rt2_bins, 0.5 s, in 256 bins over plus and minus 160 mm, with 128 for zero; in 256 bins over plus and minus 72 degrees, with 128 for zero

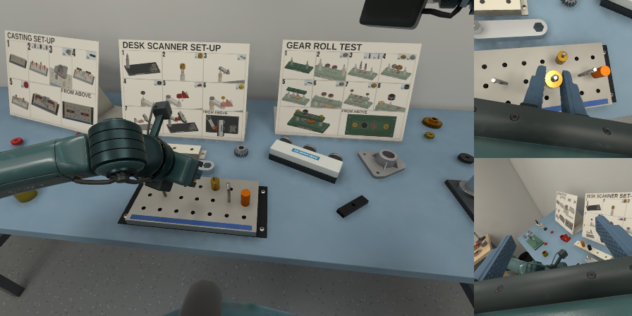R 370 -86 473, 71 70 -7, 68 -70 -22, 110. L 464 45 130, 54 -32 -78, -51 -86 0, 21. Base. Camera 112 -10 480, 73 -9 -67, -12 -99 0

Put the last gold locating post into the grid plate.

0 128 128 128 128 128 128 0 104 107 83 128 128 129 255 128 128 128
